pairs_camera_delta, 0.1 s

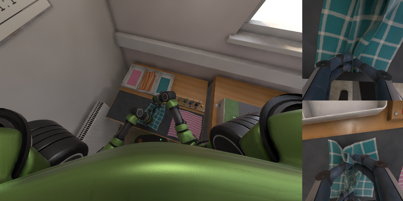R 53 42 888, 0 41 91, 94 31 -14, 0, tips 0 -8 143, 12 8 145, -12 9 145. L -27 187 862, 1 41 91, 94 31 -14, 1, tips 0 10 142, 12 -8 143, -12 -8 143. Base. Head -3 66. Camera 877, 0 -41 -91

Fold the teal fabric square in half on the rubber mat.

R: position x=+0 y=+0 z=+0 thumb thumb_x=+0 thumb_y=+6 thumb_z=-3 index index_x=+0 index_y=-6 index_z=-2 middle middle_x=+0 middle_y=-6 middle_z=-2 | L: position x=-2 y=+0 z=+2 rotation rx=+0.0 ry=-0.5 rz=+0.2 grip=+2 thumb thumb_x=+0 thumb_y=+1 thumb_z=+2 index index_x=+0 index_y=-3 index_z=+2 middle middle_x=+0 middle_y=-3 middle_z=+2 | base forward=+0 left=+0 turn_left=+0.0 | head pan=-0.1 tilt=-0.1
